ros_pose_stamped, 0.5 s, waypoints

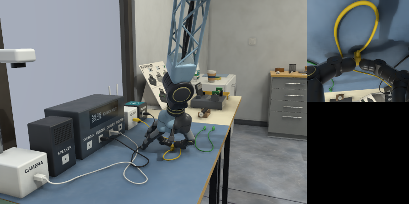R 635 -249 17, 7 -48 -87, 99 -9 13, 5, tips 0 -16 158, 30 104 172, 0 12 160, -30 103 172. Camera 603 678 382, 11 -97 -21, -99 -11 -1
pose: {position: {x: 0.6351, y: -0.2486, z: 0.0174}, orientation: {x: 0.727, y: 0.639, z: -0.135, w: 0.211}}
gripper: {position: 0.0049}
thumb: {thumb_x: 0.0000, thumb_y: -0.0158, thumb_z: 0.1577}
index: {index_x: 0.0303, index_y: 0.1037, index_z: 0.1721}
middle: {middle_x: 0.0000, middle_y: 0.0124, middle_z: 0.1600}
ring: {ring_x: -0.0303, ring_y: 0.1031, ring_z: 0.1724}

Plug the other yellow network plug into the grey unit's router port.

pose: {position: {x: 0.6344, y: -0.2485, z: 0.0310}, orientation: {x: 0.727, y: 0.639, z: -0.135, w: 0.211}}
gripper: {position: 0.0000}
thumb: {thumb_x: 0.0000, thumb_y: -0.0128, thumb_z: 0.1567}
index: {index_x: 0.0303, index_y: 0.1028, index_z: 0.1726}
middle: {middle_x: 0.0000, middle_y: 0.0082, middle_z: 0.1579}
ring: {ring_x: -0.0303, ring_y: 0.1022, ring_z: 0.1730}
